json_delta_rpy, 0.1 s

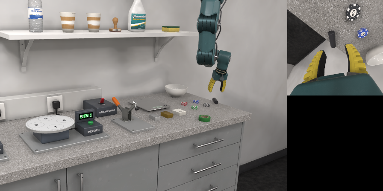R 171 -282 83, 32 -15 -94, 44 90 0, 59. Base. Camera -1147 1212 545, 79 -56 -25, -57 -82 3

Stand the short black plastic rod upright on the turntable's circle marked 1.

{"arm": {"position": {"x": -1.0, "y": -1.2, "z": -2.0}, "rotation": {"roll": -0.6, "pitch": -0.9, "yaw": -2.7}, "grip": 0.63}}
